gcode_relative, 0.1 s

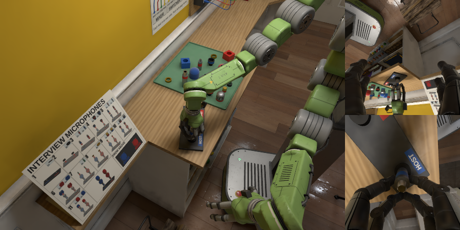R 481 186 78, 1 0 -100, -88 48 -1, 18, tips 18 -17 146, 18 17 146, -18 6 146, -18 -3 146. L 304 503 181, 26 -43 -87, 85 52 0, 126, tips 18 74 147, 18 -74 147, -18 -74 147, -18 74 147. Base. Camera 435 830 946, 12 -64 -76, -98 -20 0

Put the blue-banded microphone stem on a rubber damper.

T1 G91 G1 X1.2 Y-0.5 Z0.0 A-0.1 B0.0 C-4.3 S3.0
